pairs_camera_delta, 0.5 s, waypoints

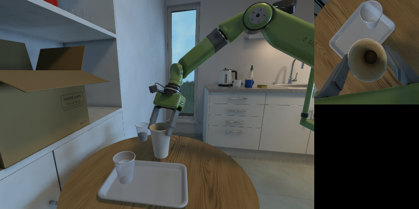R 7 93 520, -32 93 -16, -72 -14 68, 75. Camera 1130, -3 -98 -22

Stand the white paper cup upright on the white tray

position x=+7 y=+48 z=-57 rotation rx=-0.1 ry=-0.3 rz=+0.1 grip=-1
